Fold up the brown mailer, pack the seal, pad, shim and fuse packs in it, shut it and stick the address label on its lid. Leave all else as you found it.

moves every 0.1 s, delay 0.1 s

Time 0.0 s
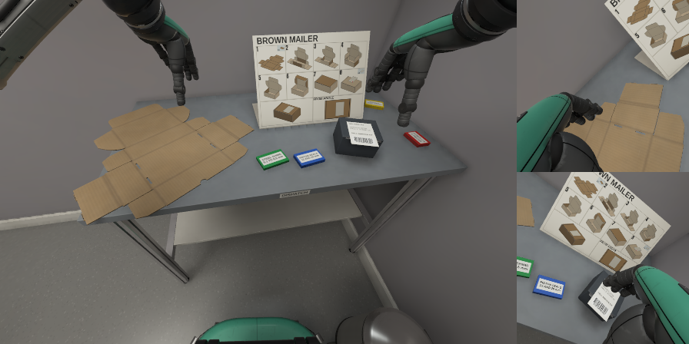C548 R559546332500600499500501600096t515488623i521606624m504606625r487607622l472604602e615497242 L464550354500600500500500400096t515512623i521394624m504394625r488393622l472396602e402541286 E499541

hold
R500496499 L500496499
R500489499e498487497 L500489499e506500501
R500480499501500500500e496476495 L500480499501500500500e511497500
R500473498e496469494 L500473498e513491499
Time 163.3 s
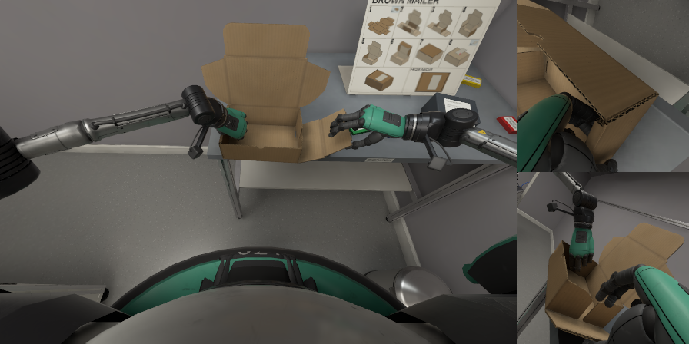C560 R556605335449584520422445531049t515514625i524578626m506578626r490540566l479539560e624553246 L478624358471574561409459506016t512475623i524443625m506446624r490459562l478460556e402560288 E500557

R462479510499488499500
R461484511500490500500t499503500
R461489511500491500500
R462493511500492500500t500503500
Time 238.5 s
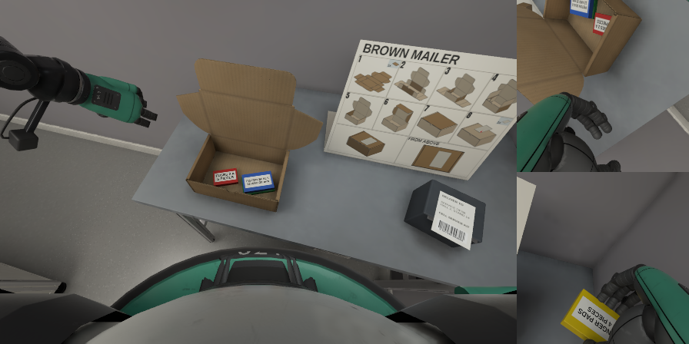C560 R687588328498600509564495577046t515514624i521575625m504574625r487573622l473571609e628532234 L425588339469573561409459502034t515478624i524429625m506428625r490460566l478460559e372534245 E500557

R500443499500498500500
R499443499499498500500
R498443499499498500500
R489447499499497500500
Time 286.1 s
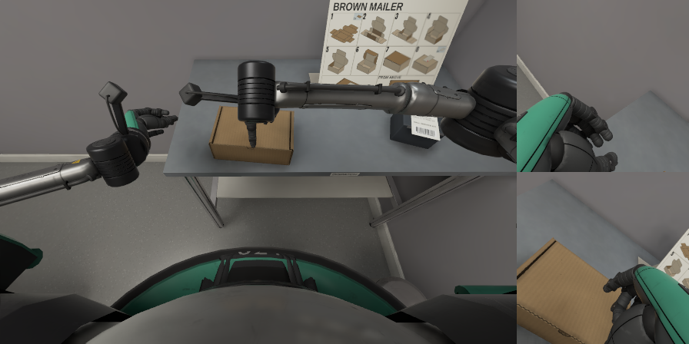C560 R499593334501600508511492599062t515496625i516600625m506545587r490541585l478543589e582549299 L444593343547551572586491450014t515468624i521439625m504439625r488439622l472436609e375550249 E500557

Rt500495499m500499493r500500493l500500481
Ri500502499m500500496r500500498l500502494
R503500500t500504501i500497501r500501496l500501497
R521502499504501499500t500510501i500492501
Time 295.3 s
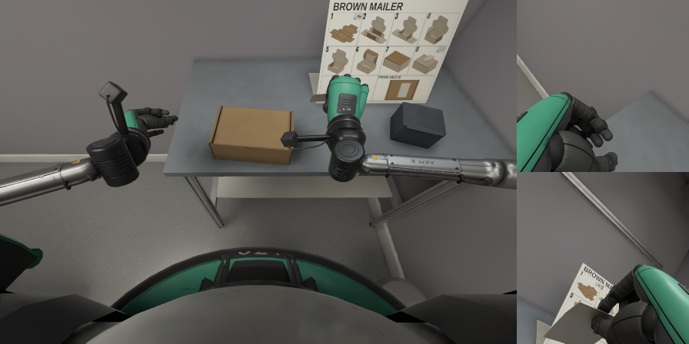C560 R543583350515560579511420559000t516542624i517552625m507545563r490543556l478542551e614554270 L444593343547551572586491450014t515468624i521439625m504439625r488439622l472436609e375550249 E500557

R446503498500497500500e462520531
R446503498500497500500e459518528
R446502498500497500500e457516525
R446502498500497500500e456515522
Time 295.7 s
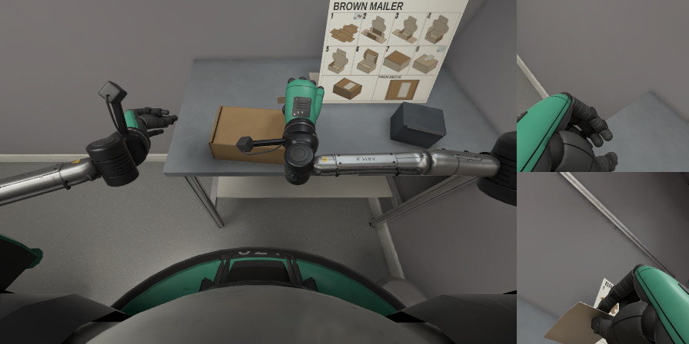C560 R520584349512559580508419558000t516542623i517552625m507545563r490543556l478542551e598562284 L444593343547551572586491450014t515468624i521439625m504439625r488439622l472436609e375550249 E500557

R450503497500497500500e458513517
R468502498
R488500499
hold
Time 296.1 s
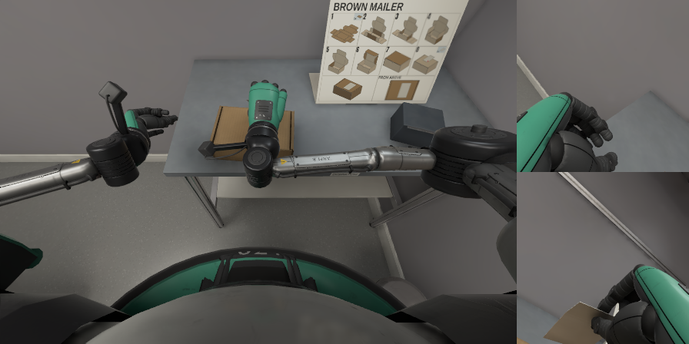C560 R503585349510559580506419559000t516542623i517552625m507545563r490543556l478542551e582567291 L444593343547551572586491450014t515468624i521439625m504439625r488439622l472436609e375550249 E500557

R501499500
R501500500 L501500500500501501500t500497500i500502500m500503500r500503500l500502501
R500504500500501502500t503512496 L505500502500506505500t500495500i500504500m500505500r500505500l500504501
R500509499500503505500 L511499504500512510500t500495500i500505500m500505500r500505500l500505500
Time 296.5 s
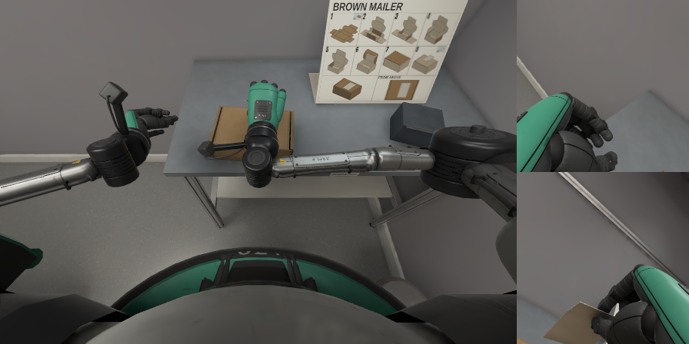C560 R503585349510559580507419559000t516542624i517552625m507545563r490543556l478542551e582567291 L444593343548552571585492449011t515466624i521440625m504440625r488440622l472437609e375550249 E500557

R500512499500504506500 L514499505500515512500t500496500i500505500m500505500r500506500l501506500
R501512499499505505500 L515499505500516512500t500496500i500505500m500505500r500506500l501506500
R501512500499505505500 L515499505500516512500t500496500i500505500m500505500l500505500
R500511500499504505500 L515499505500516513500t500496500i500504500
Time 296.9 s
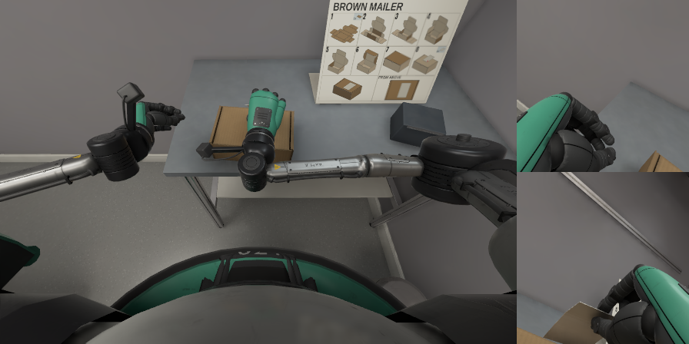C560 R503590348510560579516420558000t516542624i517552625m507545563r490543556l478542551e580571290 L450593344552560560573505432000t515461624i521446626m504447625r488448622l473445610e375551250 E500557

R500510499500502503500 L515499505501515513500t500497499i500502499
R500508499500501501500 L515498505501515512500t500492497i500505498m500503499
R500507500 L515498505500516512500t501487495i499508497m500504498
R500506500e499499501 L515499506500516512500t500495499i500504499m500501499
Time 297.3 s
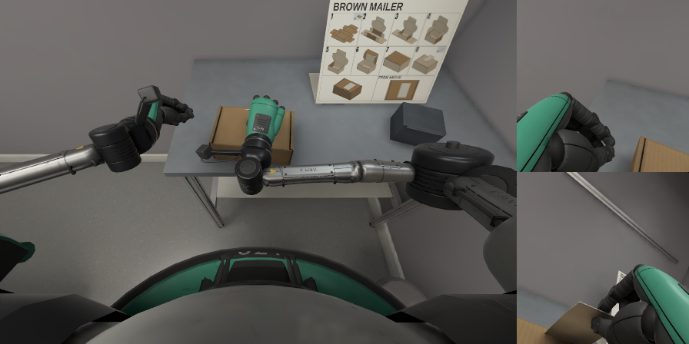C560 R503594348510561579521421558000t516542624i517552625m507545563r490543556l478542551e578574288 L457593346553569549554518418000t515458624i521448625m504450625r488449622l472447609e376551252 E500557

R500506498 L516499506500515513500t501497499
R500505496t504512495 L516499505500515513500t501497499
R500505495 L515499505500516512500
R499505495 L515499505500516512500
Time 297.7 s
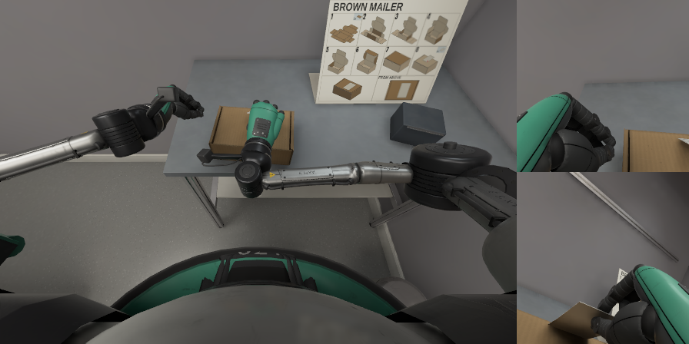C560 R503597347510561579521421558000t516542624i517552625m507545563r490543556l478542551e577574288 L463594348549578538530526408000t515458624i522448626m504450625r488449622l472447609e377552256 E500557

R499505495 L516499505500515513500
R500506495 L517499504500515513500
R500506495 L516499505500516512500
R500506495 L516499505500516512500e506495517
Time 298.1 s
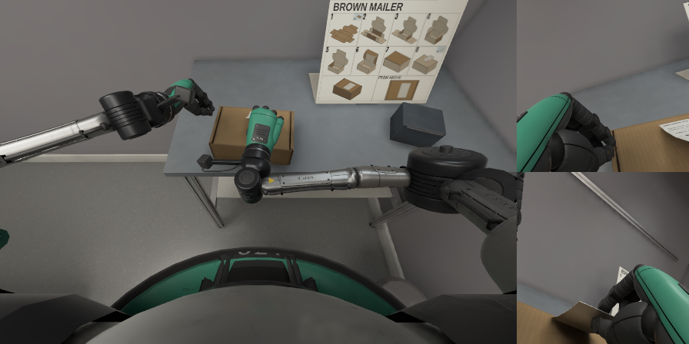C560 R503599345510561579521421558000t516542624i517552625m507545563r490543556l478542551e577575287 L470594349541587528504529404000t515458624i522448626m504450625r488449622l472447609e380553262 E500557

R499506495 L516498505501516512500
R499507495 L516498505501515513500
R500507495 L516500504500515513500t500497499i499503499
R500507495 L516499504500515513500
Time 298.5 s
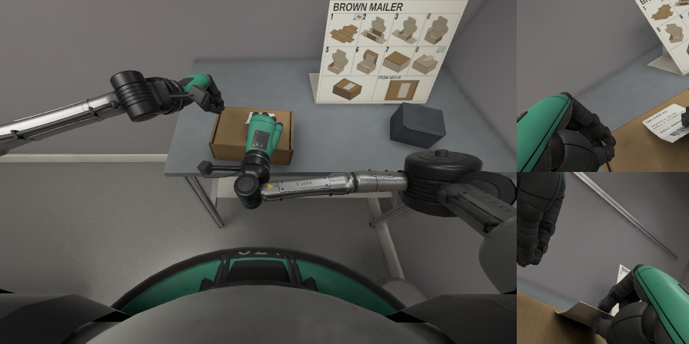C560 R502602343510561579521421558000t516542624i517552625m507545563r490543556l478542551e577577287 L476594351531593521477528407000t515458624i522448626m504450625r488449622l472447609e383552270 E500557

R500507496 L517499504500516512500
R500507497 L517499505500516512500i500503499
R500507497 L516500505500516512500
R500507497 L517499505500516512500
